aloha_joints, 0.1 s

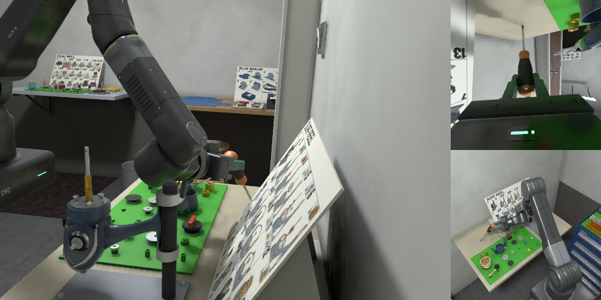R joints 16 62 77 92 72 41, 651 51 132, 48 85 -21, -87 49 0, 32. Torso joints 471. Base. Camera 747 -768 373, -13 96 -25, 99 15 5
[0.283, 1.086, 1.352, 1.605, 1.258, 0.720, 0.29, 0.471, 0.000, 0.000, 0.000]

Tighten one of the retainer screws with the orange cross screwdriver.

[0.283, 1.053, 1.363, 1.491, 1.155, 0.783, 0.01, 0.471, 0.000, 0.000, 0.000]
